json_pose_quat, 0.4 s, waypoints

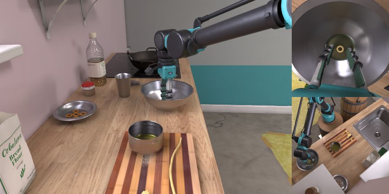R 740 377 29, 0 0 -100, 94 34 0, 44. Camera -89 367 439, 90 10 -43, 10 -99 -3
{"arm": {"position": [0.740, 0.377, 0.029], "rotation": [0.001, -0.574, -0.819, 0.001], "gripper": 0.044}}

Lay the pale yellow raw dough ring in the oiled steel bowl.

{"arm": {"position": [0.739, 0.376, 0.081], "rotation": [0.002, -0.574, -0.819, 0.002], "gripper": 0.063}}
